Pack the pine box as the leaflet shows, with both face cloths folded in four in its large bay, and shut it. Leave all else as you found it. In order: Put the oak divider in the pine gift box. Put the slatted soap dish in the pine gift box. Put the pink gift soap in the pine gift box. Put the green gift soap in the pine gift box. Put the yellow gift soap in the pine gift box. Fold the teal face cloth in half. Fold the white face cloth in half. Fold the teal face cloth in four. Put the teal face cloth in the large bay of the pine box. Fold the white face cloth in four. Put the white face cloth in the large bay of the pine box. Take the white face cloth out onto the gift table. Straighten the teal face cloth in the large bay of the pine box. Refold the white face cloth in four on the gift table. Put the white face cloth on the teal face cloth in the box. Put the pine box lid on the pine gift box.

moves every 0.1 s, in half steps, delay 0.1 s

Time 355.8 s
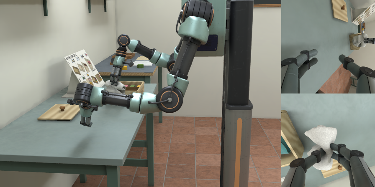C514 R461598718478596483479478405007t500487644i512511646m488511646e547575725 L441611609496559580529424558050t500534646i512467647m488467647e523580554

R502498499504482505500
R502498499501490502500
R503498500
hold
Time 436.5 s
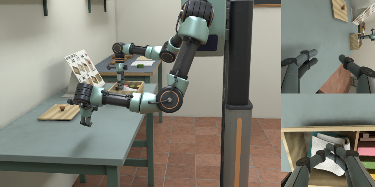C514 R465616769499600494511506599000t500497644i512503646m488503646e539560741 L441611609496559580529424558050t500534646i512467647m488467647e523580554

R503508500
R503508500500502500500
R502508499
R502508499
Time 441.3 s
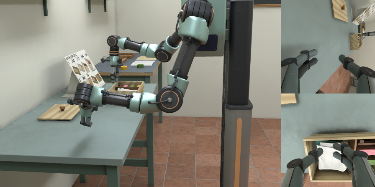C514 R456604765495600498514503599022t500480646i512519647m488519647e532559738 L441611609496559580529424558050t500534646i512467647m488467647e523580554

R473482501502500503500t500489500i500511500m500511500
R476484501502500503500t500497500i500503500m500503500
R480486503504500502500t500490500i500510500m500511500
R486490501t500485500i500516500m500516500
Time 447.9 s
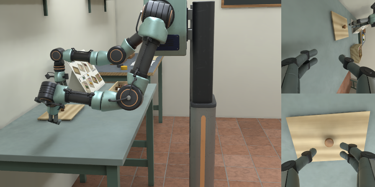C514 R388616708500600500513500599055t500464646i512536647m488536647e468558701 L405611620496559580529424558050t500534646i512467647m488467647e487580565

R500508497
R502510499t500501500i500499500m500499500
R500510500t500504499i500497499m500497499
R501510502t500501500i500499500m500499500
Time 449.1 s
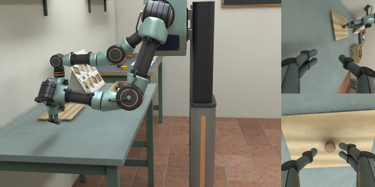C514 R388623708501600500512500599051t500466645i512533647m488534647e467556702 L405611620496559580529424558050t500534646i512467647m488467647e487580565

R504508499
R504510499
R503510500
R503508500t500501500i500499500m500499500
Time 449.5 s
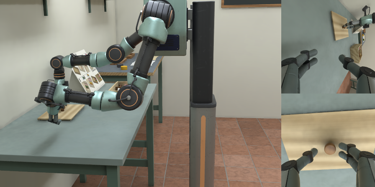C514 R388626708500600500512500599049t500466645i512533647m488533647e467556702 L405611620496559580529424558050t500534646i512467647m488467647e487580565

R503508500
R503508500
R503504500
hold
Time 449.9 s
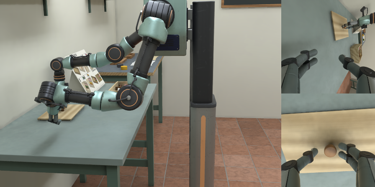C514 R388628708501600500512500599048t500467645i512532647m488532647e466555702 L405611620496559580529424558050t500534646i512467647m488467647e487580565

hold
Rt500502500i500497500m500497500
R504498502t500504499i500496499m500496499
Rt500502500i500498500m500498500
Rt500505499i500496499m500496499
R503498500t500502500i500497500m500497500
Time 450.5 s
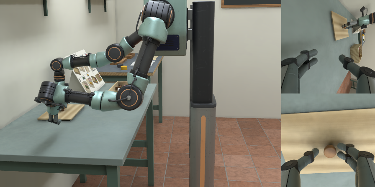C514 R388628708500600500512500599043t500470645i512529646m488529646e466555702 L405611620496559580529424558050t500534646i512467647m488467647e487580565

Rt500504500i500496500m500496500
Rt500505500i500496500m500496500
Rt500501500i500498500m500499500
Rt500505499i500495499m500495499
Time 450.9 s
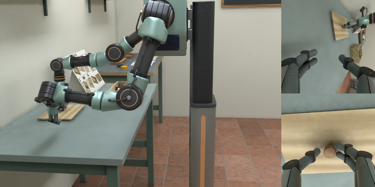C514 R388629708500600500512500599035t500474645i512525646m488526646e466555702 L405611620496559580529424558050t500534646i512467647m488467647e487580565

Rt500499500i500500501m500500501
Rt500502501i500498501m500498501
Rt500500501i500500501m500500501
Rt500509498i500493498m500493498
Rt500518493i500485495m500485495
Rt500522491i500482494m500482494
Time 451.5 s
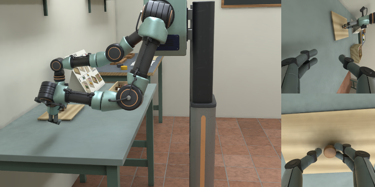C514 R388629708500600500512500599028t500478645i512522647m488523647e466555702 L405611620496559580529424558050t500534646i512467647m488467647e487580565

Rt500515494i500488496m500487496
Rt500513495i500490497
Rt500519492i500486495m500483494
Rt500521491i500484495m500482494
Ri500484494m500481493
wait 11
R504496499
hold
hold
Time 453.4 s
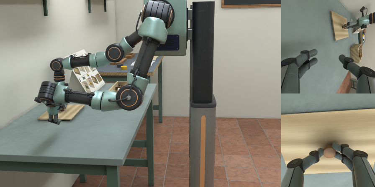C514 R388629708500600500512500599019t500483644i512517646m488520646e466555702 L405611620496559580529424558050t500534646i512467647m488467647e487580565

R504492499
R504490499
R504484499
R506480501
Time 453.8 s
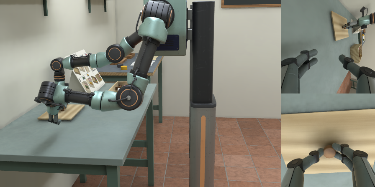C514 R388628708500600500512500599019t500483644i512517646m488520646e466556702 L405611620496559580529424558050t500534646i512467647m488467647e487580565

R504480499
R504478499
R504480499
R503482500500498500500
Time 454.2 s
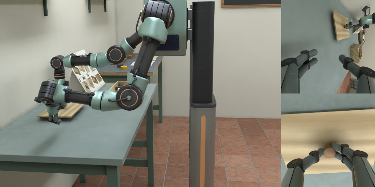C514 R388625708500600500512500599019t500483644i512517646m488520646e467557702 L405611620496559580529424558050t500534646i512467647m488467647e487580565

R503486500
R503488500
hold
hold
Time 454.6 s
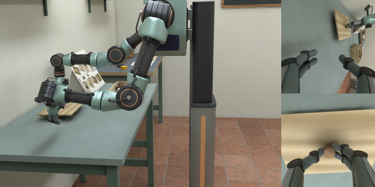C514 R388622708500600500511500599019t500483644i512517646m488520646e468557701 L405611620496559580529424558050t500534646i512467647m488467647e487580565

hold
R503490500 L503494500
R503480500e497482502 L503484500e497484502
R503466500e497464502 L503468500e497468502
R504454499e496456501 L503454500e496458501
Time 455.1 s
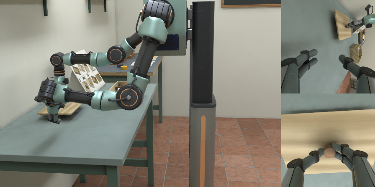C514 R388621708501600500511500599019t500483644i512517646m488520646e468556701 L405609620496559580529424558050t500534646i512467647m488467647e487579565

R506442501e498454501 L503446500e496456501
R506446501e496454501 L503448500e496456501
R501452502e494450502 L502452499e496456501
R503456500e494454502 L502458499e496458501
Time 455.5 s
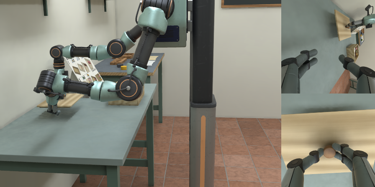C514 R388610708500600500511500599019t500483644i512517646m488520646e468548701 L405599620496559580529424558050t500534646i512467647m488467647e487570565

R503454500e496454501 L501458502e495458504
R503456500e496454501 L503458500e495458504
R504458499e496454501 L503460500e497458502
R503456500e496454501 L503458500e497458502
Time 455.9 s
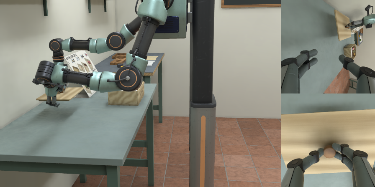C514 R388601708501600500511500599019t500483644i512517646m488520646e468539701 L405590620496559580529424558050t500534646i512467647m488467647e487561565

R503460500e496452501 L503462500e497458502
R503472500e494458502 L503476500e498464504
L503490500
hold
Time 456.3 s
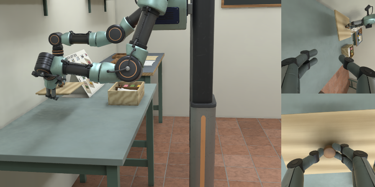C514 R388594708500600500511500599019t500483644i512517646m488520646e468530701 L405583620496559580529424558050t500534646i512467647m488467647e487553565

hold
hold
hold
R519496498
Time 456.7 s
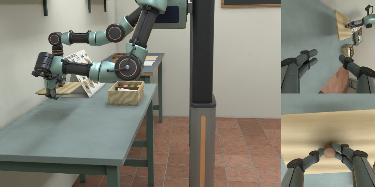C514 R388594708500600500511500599019t500483644i512517646m488520646e468529702 L405583620496559580529424558050t500534646i512467647m488467647e487552565

R533498500
R547500499
R557500499500502500500
R561502501
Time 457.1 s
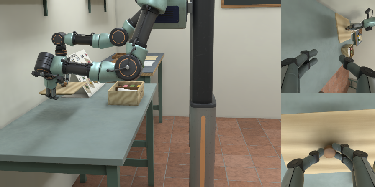C514 R394595708500600500511500599019t500483644i512517646m488520646e474536701 L405583620496559580529424558050t500534646i512467647m488467647e487552565

R558500504
R559500505500500500500
R559502505
R562502508
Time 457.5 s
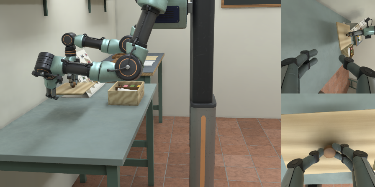C514 R406595708500600500512500599019t500483644i512517646m488520646e485545700 L405583620496559580529424558050t500534646i512467647m488467647e487552565

R563500510
R560498510500502500500
R557500509
R554500512
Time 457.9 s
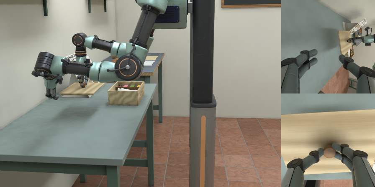C514 R419596710500600500512500599019t500483644i512517646m488520646e498552700 L405583620496559580529424558050t500534646i512467647m488467647e487552565

R555500516
R556502520
R554506524
R551504531499502498500
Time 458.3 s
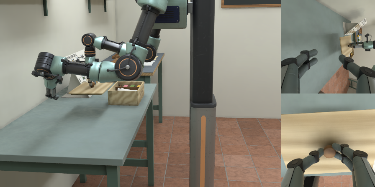C514 R431597713499600500513500599019t500483644i512517646m488520646e509556703 L405583620496559580529424558050t500534646i512467647m488467647e487552565

R548502536
R546502540
R543504540
R543504540
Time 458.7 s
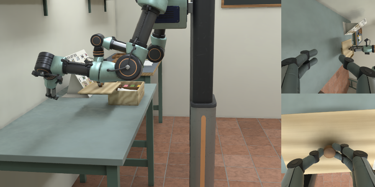C514 R441599721500600500513500599019t500483644i512517646m488520646e519557713 L405583620496559580529424558050t500534646i512467647m488467647e487552565

R544502542
R540502545500502500500
R538500549
R538498549
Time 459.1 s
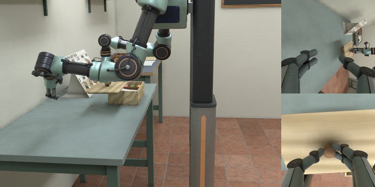C514 R450600730500600500514500599019t500483644i512517646m488520646e529554726 L405583620496559580529424558050t500534646i512467647m488467647e487552565

R538498547
R538498544
R538498544
R536498543
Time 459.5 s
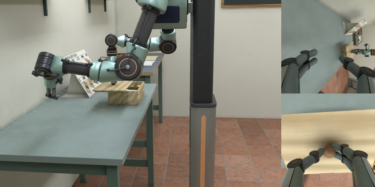C514 R458600741500600500514500599019t500483644i512517646m488520646e537547741 L405583620496559580529424558050t500534646i512467647m488467647e487552565

R534500545
R535498549
R533496550
R530498550
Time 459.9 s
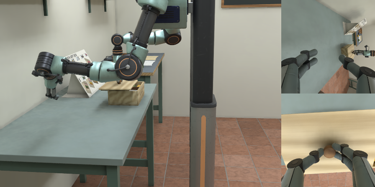C514 R465601751500600500514500599018t500483644i512517646m488520646e544535754 L405583620496559580529424558050t500534646i512467647m488467647e487552565

R530500553
R530498553 L503498498
R527498552
R524498555
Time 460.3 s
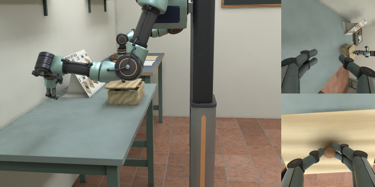C514 R471601763500600500514500599018t500483644i512517646m488520646e547520765 L405583620496559580529424558050t500534646i512467647m488467647e487552565

R520498553
R516496541
R511496527
R507494512
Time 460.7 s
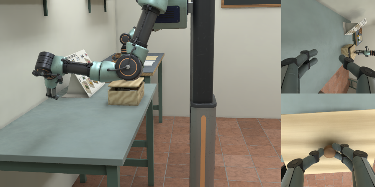C514 R475602774500600499514501599018t500483644i512517646m488520646e547509771 L405583620496559580529424558050t500534646i512467647m488467647e487552565

R504494502
hold
hold
hold
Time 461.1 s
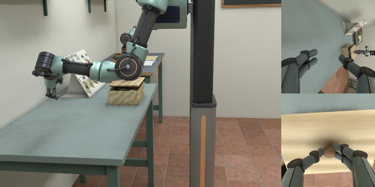C514 R476602776500600500514500599018t500483644i512517646m488520646e547507772 L405583620496559580529424558050t500534646i512467647m488467647e487552565

hold
hold
R499496496
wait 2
R503494498
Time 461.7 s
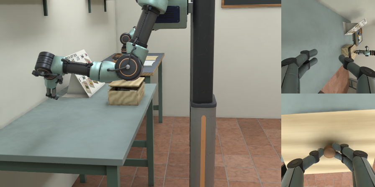C514 R475602776500600499514500599018t500483644i512517646m488520646e547508771 L405583620496559580529424558050t500534646i512467647m488467647e487552565

hold
hold
R500498497
R499502496503500500500
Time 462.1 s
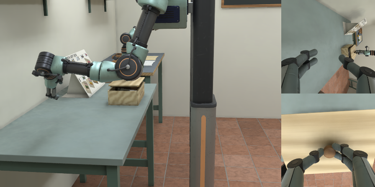C514 R475602776500600500514500599018t500483644i512517646m488520646e547508772 L405583620496559580529424558050t500534646i512467647m488467647e487552565

R499502496
R499502496
R499504496
R498504497503500500500
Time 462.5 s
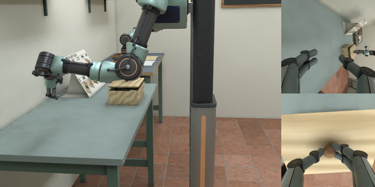C514 R475603775500600501514499599018t500483644i512517646m488520646e547511770 L405583620496559580529424558050t500534646i512467647m488467647e487552565

R498506497
R500504497
R502502496
R502498499
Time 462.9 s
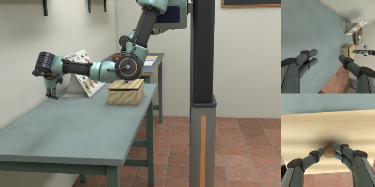C514 R474605775500600502514498599018t500483644i512517646m488520646e547516768 L405583620496559580529424558050t500534646i512467647m488467647e487552565

hold
hold
hold
R502496496
R502498496
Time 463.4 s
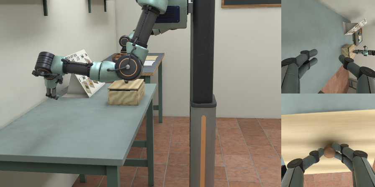C514 R474606775500600502514498599018t500483644i512517646m488520646e547516767 L405583620496559580529424558050t500534646i512467647m488467647e487552565

hold
R502500499
hold
R503500498
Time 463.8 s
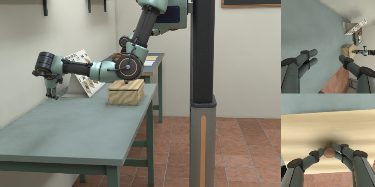C514 R474607775500600502514498599018t500483644i512517646m488520646e547517767 L405583620496559580529424558050t500534646i512467647m488467647e487552565

hold
R503500498
hold
R502498499
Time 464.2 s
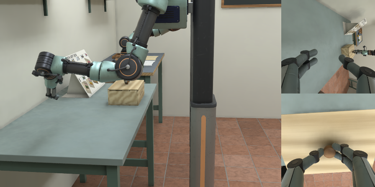C514 R474607775500600502514498599018t500483644i512517646m488520646e548518766 L405583620496559580529424558050t500534646i512467647m488467647e487552565

R502498499
R503500498
hold
R502498499
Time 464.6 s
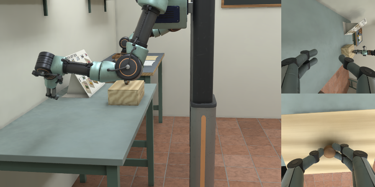C514 R474608775500600502514498599018t500483644i512517646m488520646e548519766 L405583620496559580529424558050t500534646i512467647m488467647e487552565

hold
R502498499
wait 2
R502500499t500511496i500492498m500490497
R503498498503500500500t500501500i500499500m500499500
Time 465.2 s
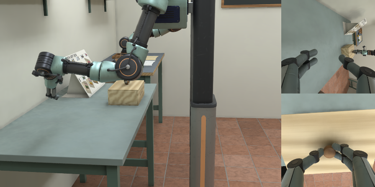C514 R474608775500600502514498599018t500483644i512517645m488520646e548519765 L405583620496559580529424558050t500534646i512467647m488467647e487552565

R503492498t500498500i500501500m500501500
R502482499t500500499
R502466499t500499499i500501499m500501499
R502458493t500501500i500500499m500500499
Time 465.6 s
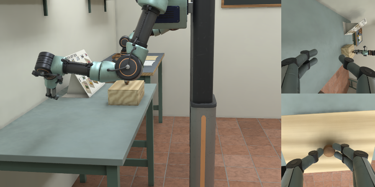C514 R474606775500600503514497599022t500481644i512518646m488521646e548517767 L405583620496559580529424558050t500534646i512467647m488467647e487552565

R498460481500500503500t500490501i500510500m500509500
R491468469498500504500t500493501i500507501m500505501
R489476463499500506500t500485501i500515501m500513501
R487478460499500506500t500494501i500505501m500504501
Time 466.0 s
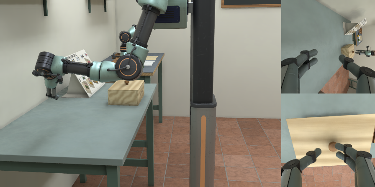C514 R473598771498600503514498599034t500474645i512525646m488527646e546507772 L405583620496559580529424558050t500534646i512467647m488467647e487552565

R485480461499500506500t500488500i500511500m500511500
R484482459499500506500t500496500i500504500m500504500
R484484459499500506500t500489500i500512500m500512500
R483484458499500506500t500496500i500504500m500504500
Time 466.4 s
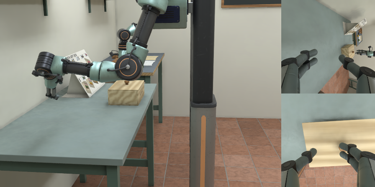C514 R469595763494600502514499599054t500464645i512534646m488536647e546507772 L405583620496559580529424558050t500534646i512467647m488467647e487552565

R483484458499500506500t500489500i500511500m500511500
R484486459499500506500t500496500i500504500m500504500
R483484458499500506500t500489500i500511500m500511500
R484484459501500504500t500497500i500504500m500503500
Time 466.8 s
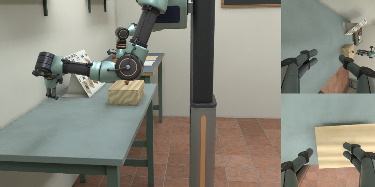C514 R465592754490599502515500599072t500455645i512543646m488545647e547515768 L405583620496559580529424558050t500534646i512467647m488467647e487552565

R482484461501500504500t500492500i500508500m500507500
R480482457t500496500i500504500m500502500
R484486459500500503500t500495500i500505500m500504500
R485488461501500504500t500498500
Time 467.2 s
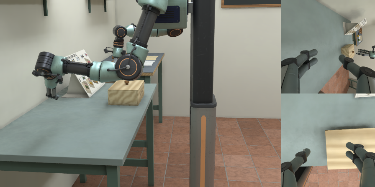C514 R460589745487599502515500599086t500448645i512551647m488551647e546526761 L405583620496559580529424558050t500534646i512467647m488467647e487552565

R485490461
R484490459501500504500t500499500
R484492459
R485494461501500502500
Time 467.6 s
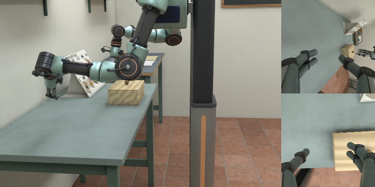C514 R457587737484599502515500599089t500446645i512553647m488553647e544538751 L405583620496559580529424558050t500534646i512467647m488467647e487552565

R489494468501500502500
R493494478
R496496488
hold
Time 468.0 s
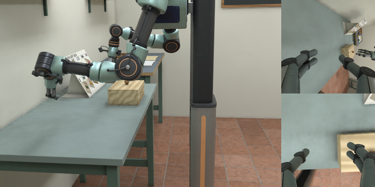C514 R454586731483599503515500599090t500446645i512553647m488553647e541547740 L405583620496559580529424558050t500534646i512467647m488467647e487552565

hold
hold
hold
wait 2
R503500500
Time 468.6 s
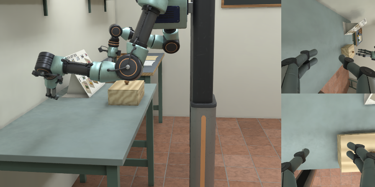C514 R454586731483599503515500599090t500446645i512553647m488553647e540547739 L405583620496559580529424558050t500534646i512467647m488467647e487552565

hold
hold
hold
hold
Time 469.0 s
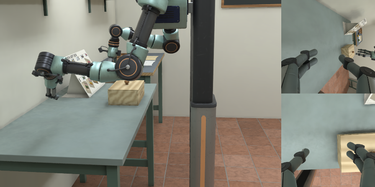C514 R454586731483599503515500599090t500446645i512553647m488553647e540547739 L405583620496559580529424558050t500534646i512467647m488467647e487552565

hold
hold
hold
hold
